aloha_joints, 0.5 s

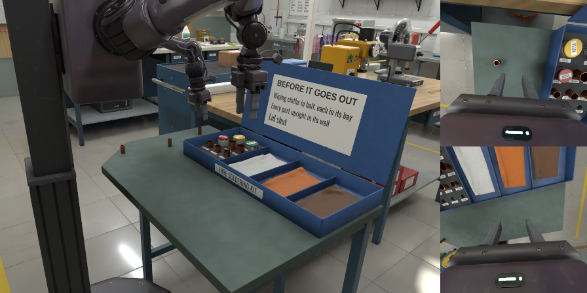R joints 127 49 -120 126 -75 19 163, 391 -193 282, -1 0 -100, 0 -100 0, 53. L joints 78 60 -96 91 -65 -13 127, 522 338 104, 18 2 -98, 14 -99 0, 36. Torso joints 785. Base. Camera -146 -984 562, 46 80 -37, 87 -49 3
[1.357, 1.040, -1.671, 1.580, -1.141, -0.222, 2.214, 0.33, 2.225, 0.851, -2.101, 2.197, -1.311, 0.330, 2.844, 0.48, 0.785, 0.000, 0.000, 0.000]

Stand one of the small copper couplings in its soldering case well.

[1.321, 1.053, -1.673, 1.423, -1.078, -0.161, 2.061, 0.33, 2.225, 0.851, -2.101, 2.197, -1.311, 0.330, 2.844, 0.48, 0.785, 0.000, 0.000, 0.000]
